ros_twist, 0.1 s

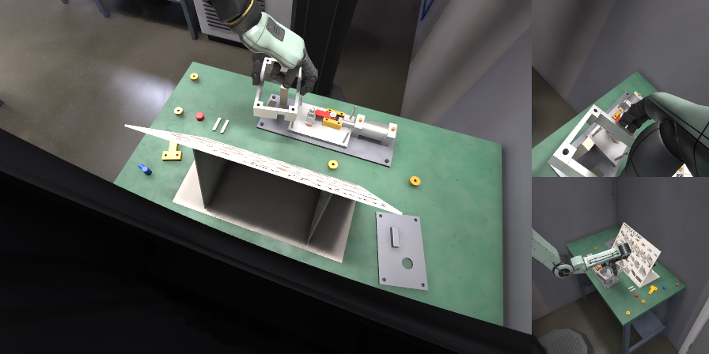R 550 14 950, 2 -2 -100, -17 98 -2, 94, tips 20 1 149, 30 113 151, 8 114 150, -14 52 67. Base. Camera 980 136 1405, -37 -14 -92, -33 94 -1

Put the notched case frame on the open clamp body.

twist: {linear: {x: 0.008, y: 0.064, z: -0.009}, angular: {x: -0.03, y: 0.01, z: 0.57}}
gripper: {position: 0.079}
thumb: {thumb_x: 0.000, thumb_y: 0.000, thumb_z: 0.000}
index: {index_x: 0.000, index_y: 0.000, index_z: 0.000}
middle: {middle_x: 0.000, middle_y: 0.000, middle_z: 0.000}
ring: {ring_x: 0.000, ring_y: 0.000, ring_z: 0.000}
cmd_vel: {linear: {x: 0.000, y: 0.000}, angular: {z: 0.00}}
